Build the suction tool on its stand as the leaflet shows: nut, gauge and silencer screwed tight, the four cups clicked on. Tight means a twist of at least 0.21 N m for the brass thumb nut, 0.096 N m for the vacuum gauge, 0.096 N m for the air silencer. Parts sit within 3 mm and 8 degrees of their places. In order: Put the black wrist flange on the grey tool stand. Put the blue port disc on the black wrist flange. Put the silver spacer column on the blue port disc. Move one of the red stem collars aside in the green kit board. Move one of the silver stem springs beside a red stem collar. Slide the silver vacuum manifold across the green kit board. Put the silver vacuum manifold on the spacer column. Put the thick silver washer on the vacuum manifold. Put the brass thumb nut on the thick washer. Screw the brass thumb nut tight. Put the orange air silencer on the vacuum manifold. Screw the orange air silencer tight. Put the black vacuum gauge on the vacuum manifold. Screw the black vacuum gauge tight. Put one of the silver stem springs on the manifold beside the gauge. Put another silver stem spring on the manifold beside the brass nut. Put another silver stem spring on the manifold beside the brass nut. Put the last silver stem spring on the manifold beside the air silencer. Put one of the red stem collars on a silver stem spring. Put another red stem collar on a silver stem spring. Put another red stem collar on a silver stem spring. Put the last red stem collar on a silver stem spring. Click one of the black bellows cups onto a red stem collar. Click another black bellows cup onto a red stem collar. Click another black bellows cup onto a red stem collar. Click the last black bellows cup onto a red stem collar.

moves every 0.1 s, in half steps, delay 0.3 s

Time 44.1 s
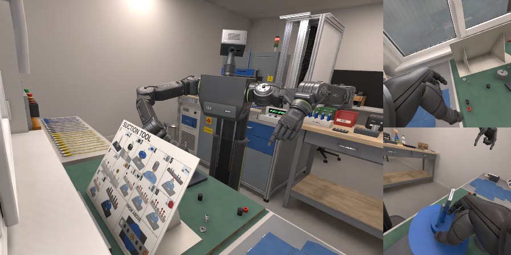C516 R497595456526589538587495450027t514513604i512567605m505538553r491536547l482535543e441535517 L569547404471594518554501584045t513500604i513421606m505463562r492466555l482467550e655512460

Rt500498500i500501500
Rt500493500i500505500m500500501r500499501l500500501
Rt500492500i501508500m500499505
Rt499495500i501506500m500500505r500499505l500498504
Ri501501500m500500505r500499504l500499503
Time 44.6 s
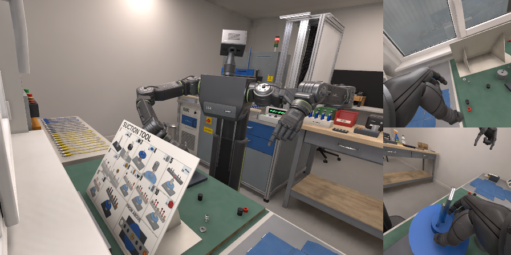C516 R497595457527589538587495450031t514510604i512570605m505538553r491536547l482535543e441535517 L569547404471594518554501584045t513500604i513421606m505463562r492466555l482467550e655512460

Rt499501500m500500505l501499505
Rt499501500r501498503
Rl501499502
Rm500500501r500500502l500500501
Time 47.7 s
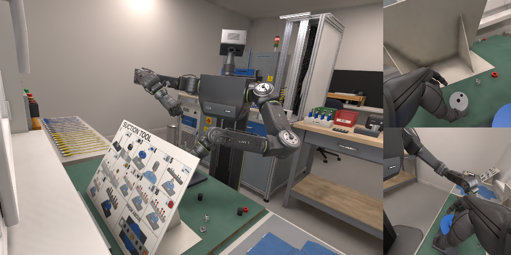C516 R486552486534589531567500426039t513504604i513575605m505537562r492533555l482533550e426512558 L494594423470592526565500576040t513497605i513425605m505464563r492466556l482467550e597562438

hold
hold
R504498501 L502498499
L504498499
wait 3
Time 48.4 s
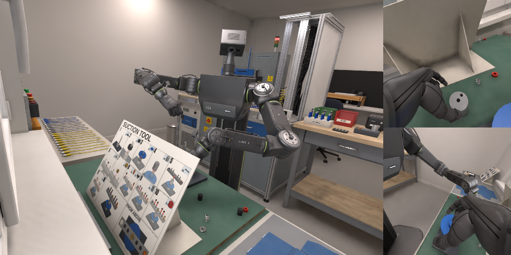C516 R486552486534589531567500426039t513504604i513575605m505537562r492533555l482533550e426512558 L494594422470592525565500576040t513497605i513425605m505464563r492466556l482467550e597562438

L498514506
L492530512
L489542516
L489544516
L492536512e490510508
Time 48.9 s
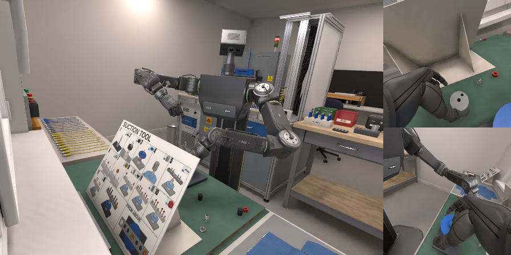C516 R486552486534589531567500426039t513504604i513575605m505537562r492533555l482533550e426512558 L494595422470592525565500576040t513497605i513425605m505464563r492466556l482467550e597562438

L496526507
L499518504
L501516502
hold
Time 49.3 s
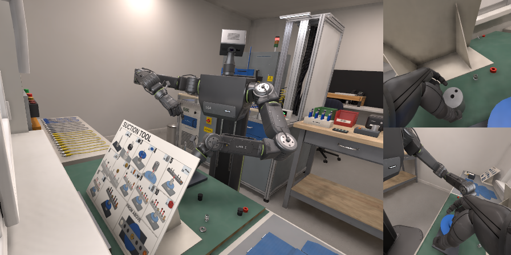C516 R486552486534589531567500426039t513504604i513575605m505537562r492533555l482533550e426512558 L492602424470592525565500576040t513497605i513425605m505464563r492466556l482467550e596565440

L501506502
hold
hold
hold
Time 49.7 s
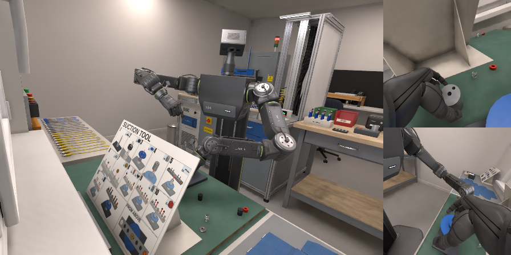C516 R486552486534589531567500426039t513504604i513575605m505537562r492533555l482533550e426512558 L492605425470592525565500576040t513497605i513425605m505464563r492466556l482467550e595566441

L502498501t500498500i500504500
Lt500493500i500510500
Lt500489500i500513500
Lt500490500i500506500
Lt500496500i500501500
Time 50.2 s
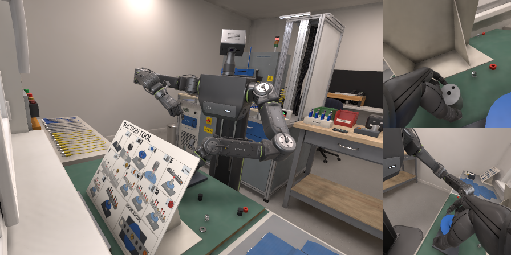C516 R486552486534589531567500426039t513504604i513575605m505537562r492533555l482533550e426512558 L492605425470592525565500576038t513496605i513427605m505464563r492466556l482467550e595566441

Lt500489499i501514498m500500499r500500499l501500499
Lt502474494i504529492m500500497r500500497l501500498
Lt503462487i505539484
Lm500500497l500500498
Lt504460485i504540482m500500497r500500498l500500498
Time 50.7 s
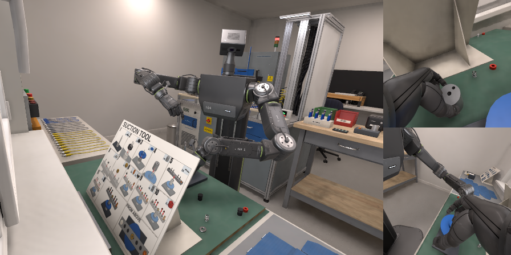C516 R486552486534589531567500426039t513504604i513575605m505537562r492533555l482533550e426512558 L492605425470592525565500576027t513489605i513434605m505464562r492466556l482467550e595566441

Li504540482r500500498
Lt504464488i504537485m500500497r500500498l500500498
Lt503470491i504532489r500500498
Lt502476494i503526492m500500497r500500498l500499498
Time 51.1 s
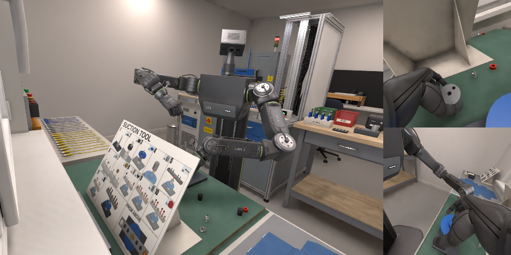C516 R486552486534589531567500426039t513504604i513575605m505537562r492533555l482533550e426512558 L492605425470592525565500576025t513487605i513436605m505464558r492466552l482467547e595566441

Lt502481496i500521495r500500498
L502490501t504481497m500500498r500499498l500499498
L502482501m500499498
L504472499t503479496i501521495
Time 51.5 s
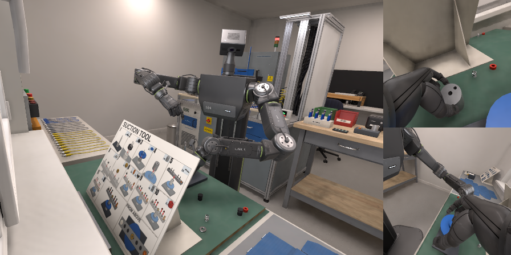C516 R486552486534589531567500426039t513504604i513575605m505537562r492533555l482533550e426512558 L492605425470592525565500576026t512488605i517436606m505464555r492466550l482466545e595566441

L507468496t503475495i502523494m500499499r500499499
L512464493t503470492i503527491
L513464491500502500500t503468491i504530490
L510472494t502468491r499499499
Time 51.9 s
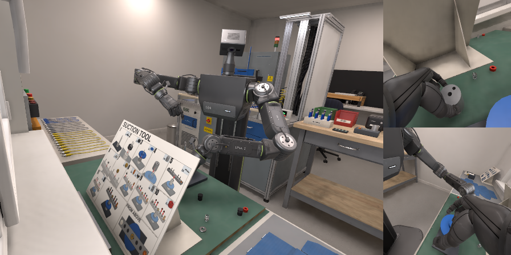C516 R486552486534589531567500426039t513504604i513575605m505537562r492533555l482533550e426512558 L492603425470592525565500576027t514489605i513437605m505463553r492466548l482465543e596565441

hold
Lt502470492i504529490
Lt501473493i503527491
Lt501475494i501526492
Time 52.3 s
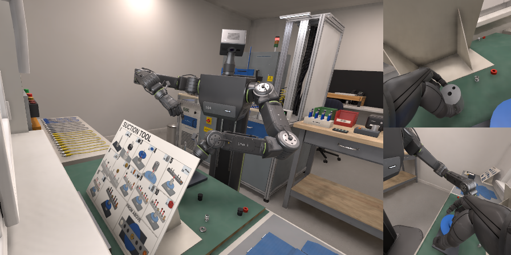C516 R486552486534589531567500426039t513504604i513575605m505537562r492533555l482533550e426512558 L493598423470592525566500575027t514488605i513437605m505462553r491465547l482465543e597563439

Lt503474494i499527492
L501476511500508500500i503526492
L498440529500520500500t503476495i504523494
L499402548500534500500t501479496i503521495
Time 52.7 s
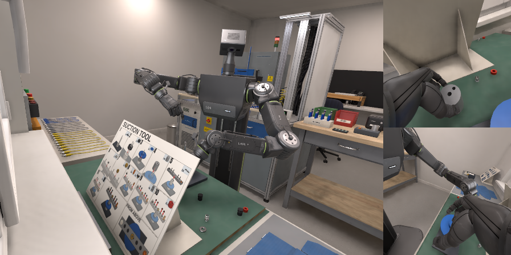C516 R486552486534589531567500426039t513504604i513575605m505537562r492533555l482533550e426512558 L494597423471592526566500575027t513489605i512437605m505462553r491464547l482465543e597563439

L502380559500544500500t501480496i503520495
L505370566500548500500
L504366568500550500500t500480496
L510372575500546500500t501475495i503525493e483440470
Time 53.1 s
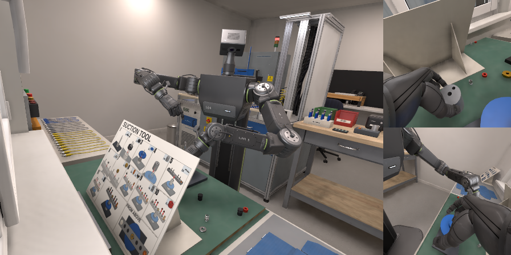C516 R486552486534589531567500426039t513504604i513575605m505537562r492533555l482533550e426512558 L493588428474592529574500567027t514489605i512437605m505462553r491464547l482465543e597560437

L524388587500538500500t502470492i503529490e497438472
L529418599498532499500t503468492i503531489e502444478
L523452606497528497500t503468491i502532488e492456483
L512484592497522495500t504467491e482468489
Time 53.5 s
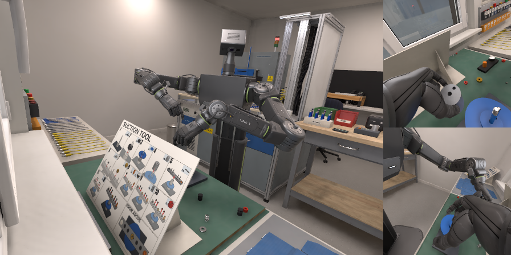C516 R486552486534589531567500426039t513504604i513575605m505537562r492533555l482533550e426512558 L494570438481592533588500548027t513489604i514436606m505462553r491464547l482465543e595551432

L504508561499516496500t503470492i504529490e488480492
L500516531t503471493i502528491e495488496
L501512513t503472493i502527491
Lt502474494i503525492
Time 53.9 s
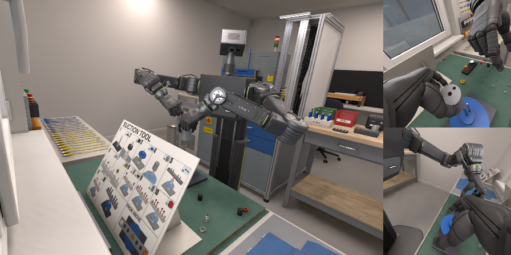C516 R486552486534589531567500426039t513504604i513575605m505537562r492533555l482533550e426512558 L498560455488593534595500532027t513489605i515437606m505462553r491464547l482465543e595543429

L503500503500500500500
Lt503474494i502526492
Lt503475495i504524493
Lt501477495i503522494
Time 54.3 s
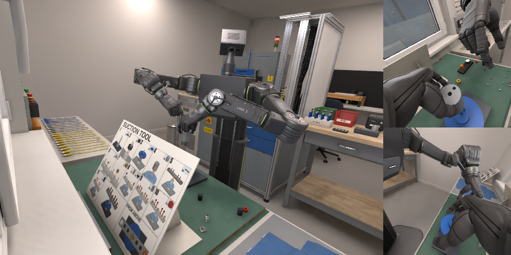C516 R486552486534589531567500426039t513504604i513575605m505537562r492533555l482533550e426512558 L498562457490593535595499530027t513489605i513437605m505462553r491464547l482465543e594542429

L500500500502506501500t501478496
L500502500503510503500t501477496
L500506500505516504500
L502506501505516505500
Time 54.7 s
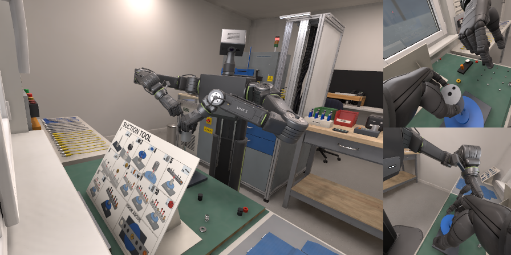C516 R486552486534589531567500426039t513504604i513575605m505537562r492533555l482533550e426512558 L498562457490593535595499530027t514489605i513437605m505462553r491464547l482465543e594542429

L502508501503512503500
L501508502t501475495i504523494
L501508502t500473494i504525493
L501508502
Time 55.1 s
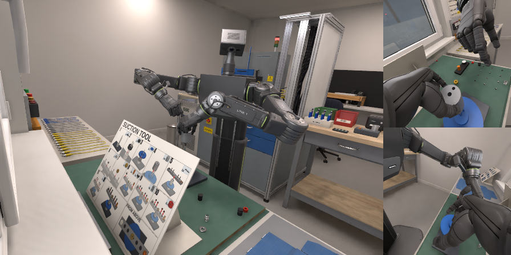C516 R486552486534589531567500426039t513504604i513575605m505537562r492533555l482533550e426512558 L498563457491592538598500522027t514489605i512437605m505462553r491464547l482465543e595543429

L499506502t501472493i504526492
L502506501
Lt502473494
L502500501
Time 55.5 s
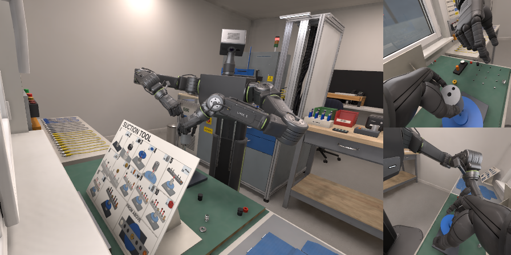C516 R486552486534589531567500426039t513504604i513575605m505537562r492533555l482533550e426512558 L498565457492592538598500520027t513489605i512437605m505462553r491464547l482465543e595544429

hold
hold
L502512501500496500500
L502524501500492500500t502475494i503525492
L504528501500492500500
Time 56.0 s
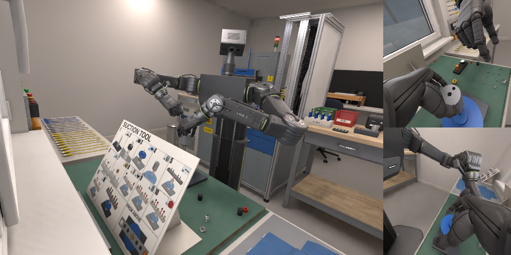C516 R486552486534589531567500426039t513504604i513575605m505537562r492533555l482533550e426512558 L497566457492592538598500520027t513489605i513437605m505462553r491464547l482465543e595544429

L504524501
L502518501t502471493i502526492
L502516501t502470493i502527491
L502524501
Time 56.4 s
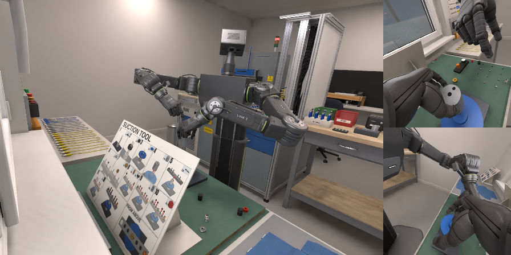C516 R486552486534589531567500426039t513504604i513575605m505537562r492533555l482533550e426512558 L497569457491592538597500523027t513489605i514437605m505462553r491464547l482465543e596546430

L502536501t502472493
L502544499t501473494i504525493
L502548499t501474494i504524493
L502550501t500475495i504523494
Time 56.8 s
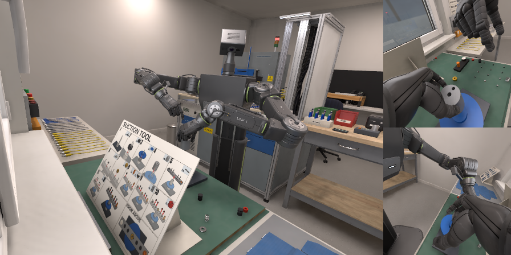C516 R486552486534589531567500426039t513504604i513575605m505537562r492533555l482533550e426512558 L498572457490592538597500524027t513489605i512437605m505462553r491464547l482465543e597547431

L502548501t500476495i504522494
L502538501
L502524501
Lt501473494i502524493
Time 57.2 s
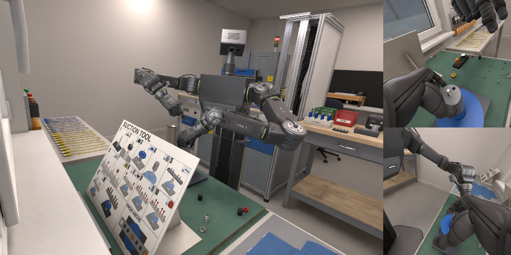C516 R486552486534589531567500426039t513504604i513575605m505537562r492533555l482533550e426512558 L498580457490592538597500524027t514490605i512437605m505462553r491464547l482465543e598551432

Lt502472494i502525492
L502500501
hold
Lt502474495i504524493
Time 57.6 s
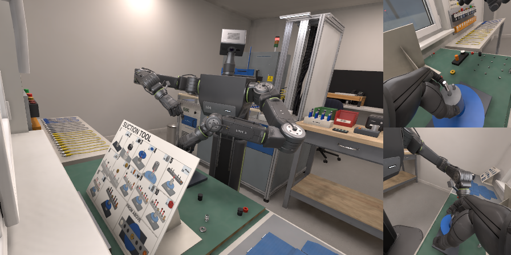C516 R486552486534589531567500426039t513504604i513575605m505537562r492533555l482533550e426512558 L498585457490592538597500524027t513489605i514437605m505462553r491464547l482465543e598553434

hold
L502500501t501487499i502512498
Lt499500500i499500500
Lt500501500i499499500
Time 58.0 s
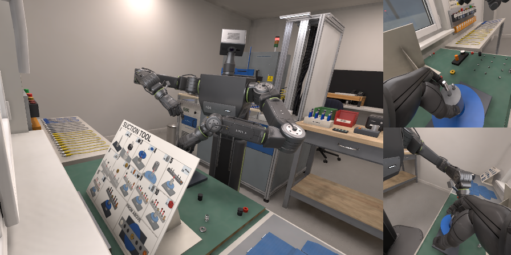C516 R486552486534589531567500426039t513504604i513575605m505537562r492533555l482533550e426512558 L498585457490592538597500524027t513489605i512437605m505462553r491464547l482465543e598553434

Lt500501500i499498500
Lt500501500i499498500
Lt500502500i500498500
Lt500507500i500492500m500501504r500500502l500500501
Lt500504500m500500505r500501503l500502505
Lt499502500m500500505r500502506
Lt500499500m500500505l500501502
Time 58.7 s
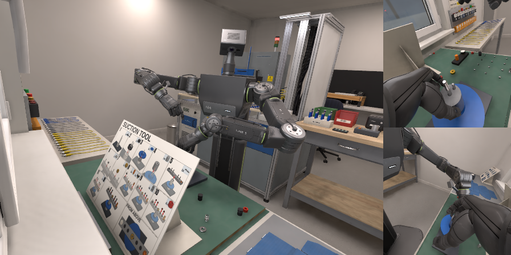C516 R486552486534589531567500426039t513504604i513575605m505537562r492533555l482533550e426512558 L498586457490592538597500524033t513493605i512434605m505462553r491464547l482465543e598553434

Lm500500504r500500503l501500501
Lm500501504r500500502l501500501
Lt500499500i501500500m500500502l501501502
Lr500500502l500500501
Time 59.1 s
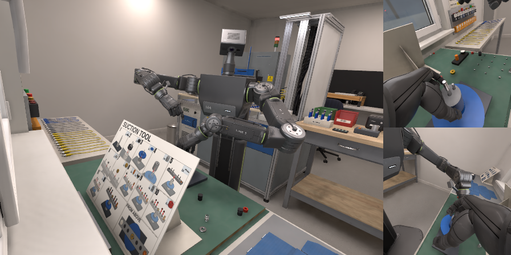C516 R486552486534589531567500426039t513504604i513575605m505537562r492533555l482533550e426512558 L498586457490592538597500524039t513496605i512427605m505463559r491466553l481467547e598553434

Ll500500501
Ll500500501
L502496501
L502478501
L504456501
L501438502
L501432504
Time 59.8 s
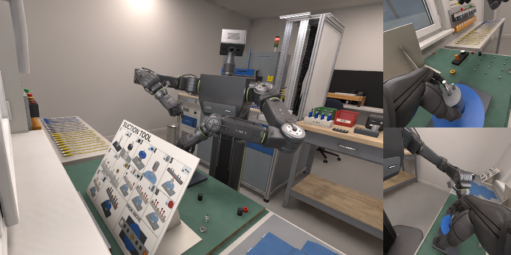C516 R486552486534589531567500426039t513504604i513575605m505537562r492533555l482533550e426512558 L498585457490592538597500524038t513495605i513427605m505463562r491466555l482468550e598553434

L496428507500504500500
L488426513500510500500e467462483
L470416533500522500500
L451408551500534500500
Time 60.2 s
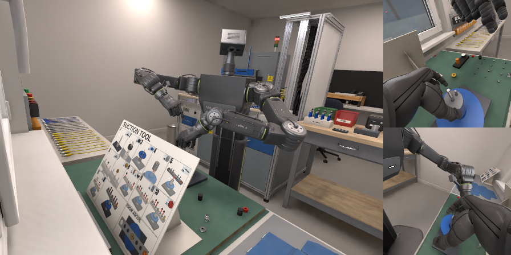C516 R486552486534589531567500426039t513504604i513575605m505537562r492533555l482533550e426512558 L498577457490592538597500524038t513495605i513427605m505463562r491466555l482468550e597550432

L439404562500542500500
R497498503500502500500 L439408562500542500500
R481486509497514503500 L458434547500530500500
R462474517495526505500
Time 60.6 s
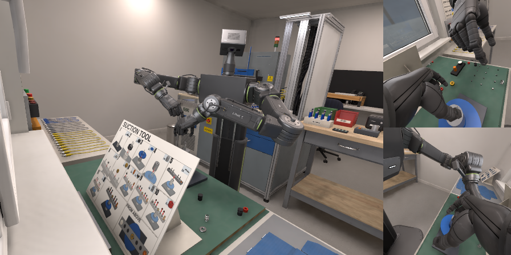C516 R486552486534589531567500426039t513504604i513575605m505537562r492533555l482533550e426512558 L494564461494592539599500515038t513495605i513427605m505463562r491466555l482468550e589544429

R447466521492536508500
R440462523492540508500
R438462522493542511500 L504498501
R436462522493542509500
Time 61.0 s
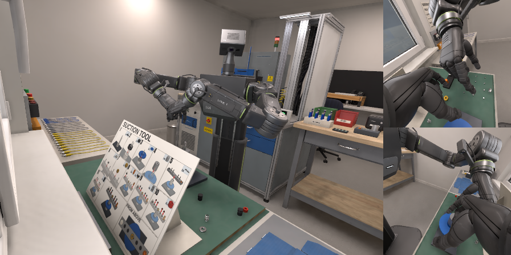C516 R483551487535590528563500422039t513504604i513575605m505537562r492533555l482533550e426512562 L486553469502592539600500496038t513495605i513427605m505463562r491466555l482468550e575538429

R436462520493544509500
R436464515492544508500
R437468497492544506500
R435472474495544503500
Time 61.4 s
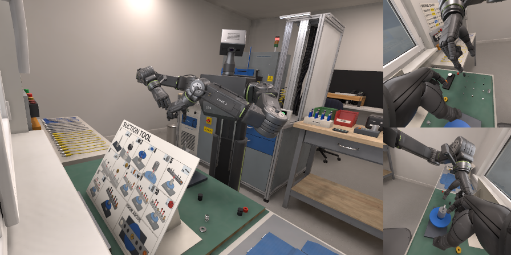C516 R472545490535592515543499410039t513504604i513575605m505537562r492533555l482533550e428512576 L486552470502592539600500495038t513495605i513427605m505463562r491466555l482468550e575538429

R432476444497542495500e496484478
R433480421501542490500
R435482412503542488500
R437484412506542487500
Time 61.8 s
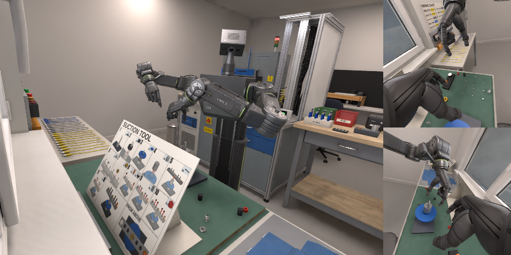C516 R461539490535594503519496402039t513504604i513575605m505537562r492533555l482533550e430513584 L486552470502592539600500495038t513495605i513427605m505463562r491466555l482468550e575538429

R442482418506540487500
R445484427506538487500
R464488449503528490500
R483494472
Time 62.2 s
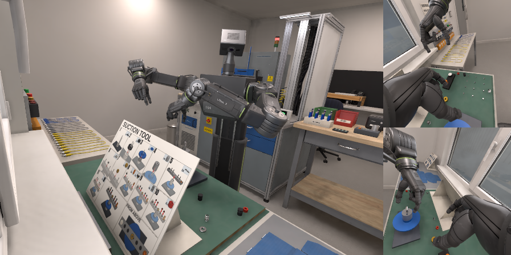C516 R450536477541591496496497400039t513504604i513575605m505537562r492533555l482533550e428510576 L486552470502592539600500495038t513495605i513427605m505463562r491466555l482468550e575538429

R496498491500506500500
hold
hold
hold
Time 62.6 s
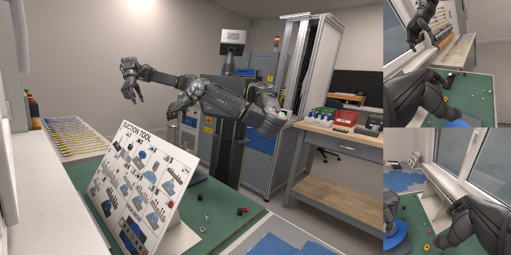C516 R443534467545589491479500402039t513504604i513575605m505537562r492533555l482533550e427508569 L486552470502592539600500495038t513495605i513427605m505463562r491466555l482468550e575538429

hold
hold
R506498500
hold
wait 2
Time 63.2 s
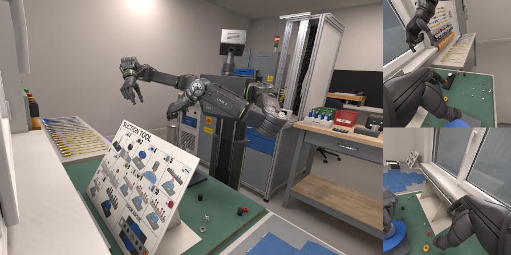C516 R442534467545589490478500402039t513504604i513575605m505537562r492533555l482533550e427507568 L486552470502592539600500495038t513495605i513427605m505463562r491466555l482468550e575538429

hold
B500500504
B499501514
B498501528
B497502543
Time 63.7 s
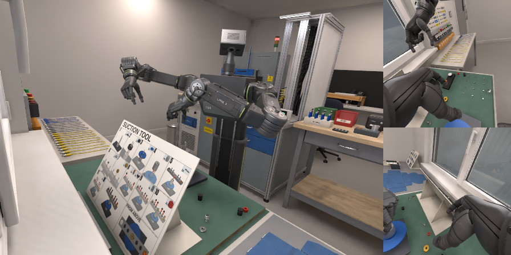C516 R443534467545589490478500402039t513504604i513575605m505537562r492533555l482533550e427507568 L486552470502592539600500495038t513495605i513427605m505463562r491466555l482468550e575538429

B497502555
B496503565
B496503572
B496503576
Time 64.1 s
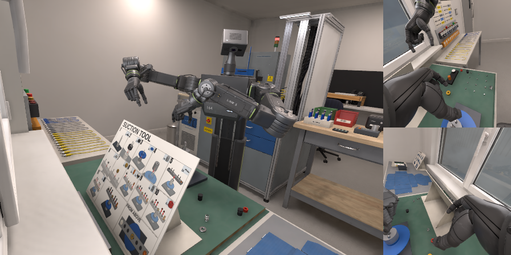C516 R451534457546589494487500401039t513504604i513575605m505537562r492533555l482533550e427507559 L494552464498592539600500505038t513495605i513427605m505463562r491466555l482468550e584538431

B496502576
B495502572
B496503565
B497503555
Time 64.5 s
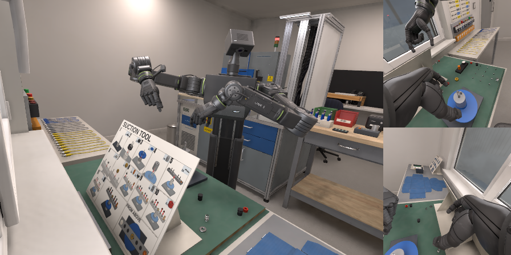C516 R474534438546589504508500400039t513504604i513575605m505537562r492533555l482533550e429507533 L514552453490592538597500525038t513495605i513427605m505463562r491466555l482468550e608538440

B498502543
B498501528
B499500513
hold
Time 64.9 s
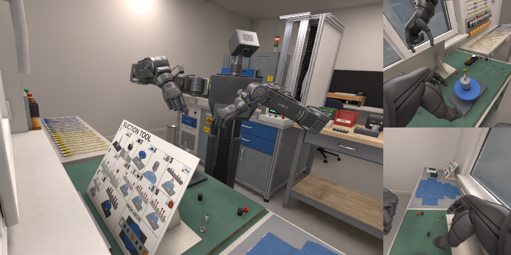C516 R497534426544589512526500403039t513504604i513575605m505537562r492533555l482533550e435507510 L533552448483592535591500542038t513495605i513427605m505463562r491466555l482468550e629538452

hold
hold
hold
hold
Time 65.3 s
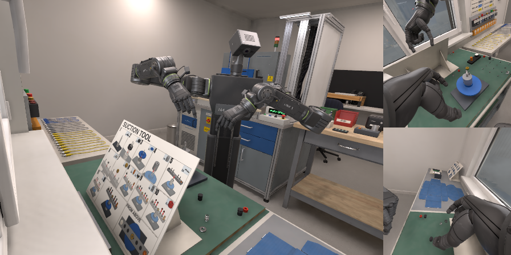C516 R501534424544589514529500404039t513504604i513575605m505537562r492533555l482533550e437507504 L537552448482592535589500545038t513495605i513427605m505463562r491466555l482468550e634538457

hold
hold
hold
R501504502 L501504502
R503514503e501514496 L503514503e500516500
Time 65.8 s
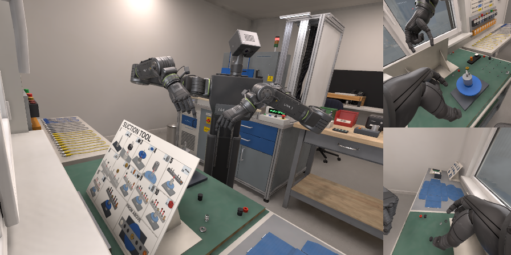C516 R501534424544589514529500404039t513504604i513575605m505537562r492533555l482533550e437507504 L537552447482592535589500545038t513495605i513427605m505463562r491466555l482468550e634538457

R503526503e501528496 L503528503e500530500
R503540503e501544496 L503542503e500544500
R502552501e501552496 L502552501e500552500
R502562501e501558496 L502562501e499560502
R501562502e501556498 L502560501e499558502
